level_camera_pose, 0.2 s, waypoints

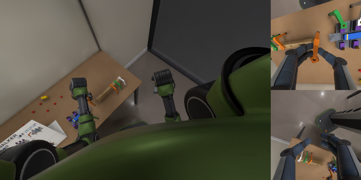R 144 687 290, 2 99 -13, -15 -12 -98, 25, tips 0 -22 146, 12 21 147, -12 21 147. L -368 821 258, 13 99 5, -85 14 -51, 7, tips 0 12 145, 12 -13 147, -12 -13 146. Base. Camera 1006, 0 93 38, 100 0 0
R536672323502599487485488402025t500500500i500500500m500500500 L408705315513599505415514449007t500500500i500500500m500500500 B500500500

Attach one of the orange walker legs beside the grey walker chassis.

Rt500500499 L394703299512599500411511455000t500491496i500509497m500507497
